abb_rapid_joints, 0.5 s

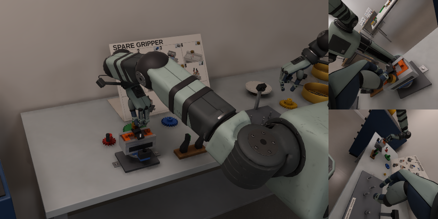R joints 160 64 28 112 45 -38 -100, 430 -285 1018, 0 0 -100, 42 91 0, 10, tips 12 23 104, 12 56 105, 5 37 62, -8 34 55. L joints 112 17 10 48 -45 -104 -126, 520 252 948, 2 -2 -100, 97 25 1, 0, tips 23 -50 96, 17 -52 106, 5 -50 103, -8 -36 47. Torso joints 694. Base. Camera -293 611 1520, 75 -42 -51, -45 -89 6
T_ROB_R: MoveAbsJ [159.8,63.7,27.6,111.5,44.9,-38.0,-99.7], vmax, fine, tool0;
T_ROB_R: g_MoveTo 10.2;
T_ROB_R: Set_thumb [12.4,23.3,104.2];
T_ROB_R: Set_index [12.4,55.6,105.2];
T_ROB_R: Set_middle [5.1,36.6,61.8];
T_ROB_R: Set_ring [-8.5,33.6,55.5];
T_ROB_L: MoveAbsJ [111.5,16.9,10.5,48.0,-44.8,-104.3,-125.9], vmax, fine, tool0;
T_ROB_L: g_MoveTo 0.0;
T_ROB_L: Set_thumb [23.5,-49.8,95.9];
T_ROB_L: Set_index [16.6,-51.6,105.6];
T_ROB_L: Set_middle [5.3,-50.5,103.2];
T_ROB_L: Set_ring [-8.3,-36.0,46.6];
Set_torso [694.1];
Set_base [0.0,0.0,0.0];

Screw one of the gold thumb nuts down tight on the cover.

T_ROB_R: MoveAbsJ [159.6,63.4,27.7,111.1,44.8,-38.3,-99.8], vmax, fine, tool0;
T_ROB_R: Set_thumb [12.5,23.1,104.2];
T_ROB_R: Set_index [12.2,55.3,105.1];
T_ROB_R: Set_middle [5.0,36.7,62.1];
T_ROB_R: Set_ring [-8.5,33.6,55.6];
T_ROB_L: MoveAbsJ [112.1,5.8,-5.8,47.0,-59.7,-105.6,-145.8], vmax, fine, tool0;
T_ROB_L: g_MoveTo 0.3;
T_ROB_L: Set_thumb [14.7,-40.5,100.9];
T_ROB_L: Set_index [18.8,-42.4,103.1];
T_ROB_L: Set_middle [5.3,-49.5,103.2];
Set_torso [692.3];
Set_base [-0.1,0.8,0.2];
